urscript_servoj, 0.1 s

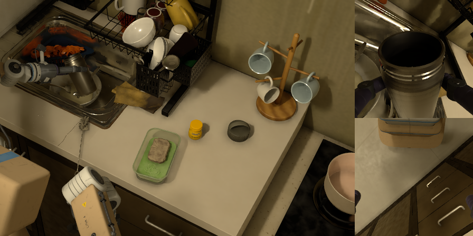R joints 129 -13 -88 89 -84 35 105, 283 28 968, 0 0 -100, 0 100 0, 126, tips 0 -74 146, 0 74 147. L joints 10 128 -85 111 51 -8 -113, 325 691 948, 87 28 -41, 49 -60 63, 59, tips 0 38 146, 0 -38 146. Torso joints 387. Camera 163 -706 2340, 23 61 -76, 96 -28 7
servoj([2.2593, -0.2342, -1.5298, 1.5449, -1.4614, 0.6089, 1.8250]) # right
rq_move(0) # right
set_thumb([0.000, -0.074, 0.146]) # right
set_index([0.000, 0.074, 0.147]) # right
servoj([0.1707, 2.2337, -1.4814, 1.9317, 0.8886, -0.1421, -1.9701]) # left
rq_move(136) # left
set_thumb([0.000, 0.038, 0.146]) # left
set_index([0.000, -0.038, 0.146]) # left
set_torso([0.387])

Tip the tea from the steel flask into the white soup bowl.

servoj([0.1712, 2.2341, -1.4824, 1.9311, 0.8899, -0.1405, -1.9689]) # left
rq_move(166) # left
set_thumb([0.000, 0.010, 0.138]) # left
set_index([0.000, 0.004, 0.132]) # left
